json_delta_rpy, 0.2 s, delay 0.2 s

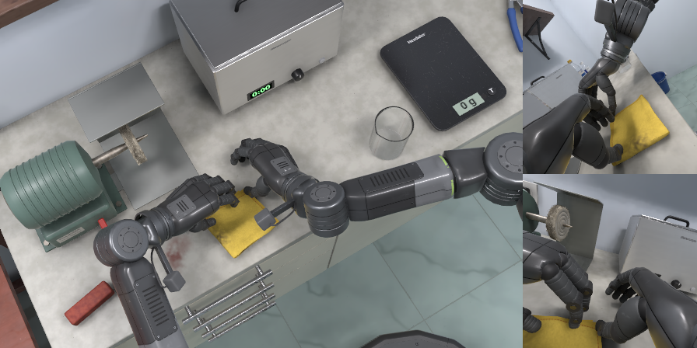R 629 133 25, 35 38 -85, 94 -17 31, 45, tips 15 17 125, 21 77 126, 4 78 125, -12 78 122, -27 80 110. L 586 206 27, 3 -37 -93, -18 91 -37, 39, tips 15 -20 124, 21 -74 125, 4 -74 126, -13 -73 122, -27 -74 109. Camera 244 265 1103, 32 -14 -94, -50 -87 -4

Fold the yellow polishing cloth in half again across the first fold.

{"right": {"position": {"x": -1.2, "y": 4.6, "z": -0.5}, "grip": 0.49, "thumb": {"thumb_x": -0.4, "thumb_y": -1.0, "thumb_z": -0.1}}, "left": {"grip": 0.45, "thumb": {"thumb_x": -0.2, "thumb_y": 1.1, "thumb_z": 1.0}}}
